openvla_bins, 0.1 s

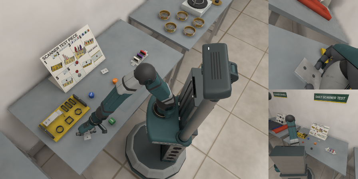R -286 270 1275, -5 53 84, -96 19 -18, 22, tips 16 21 106, 17 72 107, 6 45 63. Base. Camera 1301, 5 -53 -85

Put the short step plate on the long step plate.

127 125 130 128 129 129 18 128 128 128 128 128 128 128 128 128 128 128 128
